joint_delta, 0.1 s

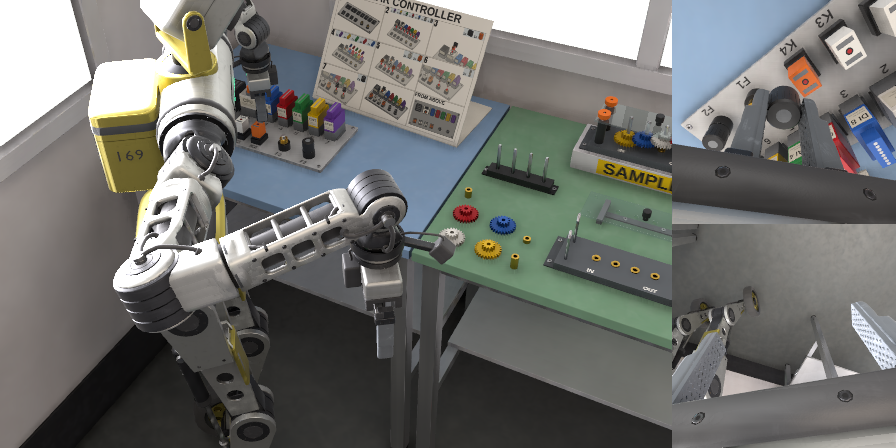R joints 50 104 -33 110 105 -103 12, 290 -475 352, 0 0 -100, 0 -100 0, 110. L joints 19 119 -77 137 67 -34 -141, 147 420 105, 0 0 -100, -7 100 0, 27. Torso joints 483. Base. Camera 178 -1261 1232, 6 74 -67, 99 -11 -4

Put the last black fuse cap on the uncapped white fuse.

R500501498500500502500500 L465445580491486452317473 B500500500
